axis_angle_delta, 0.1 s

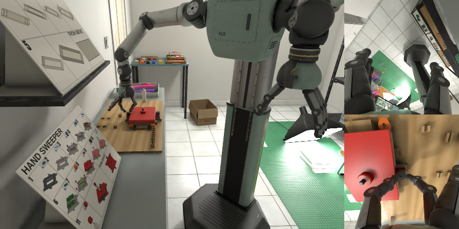R 332 -525 885, 0 0 -100, 73 -69 0, 16, tips 0 -16 145, 23 103 129, 0 18 148, -23 103 129. L 455 359 1158, 0 0 -100, 0 -100 0, 126, tips 0 76 145, 23 -74 147, 0 -74 147, -23 -74 147. Base. Camera 1032 502 1400, -66 -63 -41, -69 72 0

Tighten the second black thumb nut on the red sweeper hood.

right position: 0.0 0.1 0.1; rotation: 0.00 0.00 1.00 25.0; gripper: 1.4; thumb: 0.0 0.0 0.0; index: 0.0 0.0 0.0; middle: 0.0 -0.2 -0.2; ring: 0.0 0.0 0.0
left position: 0.0 0.0 0.0; rotation: -0.97 0.25 -0.04 0.1
base: 0.0 0.0 0.0
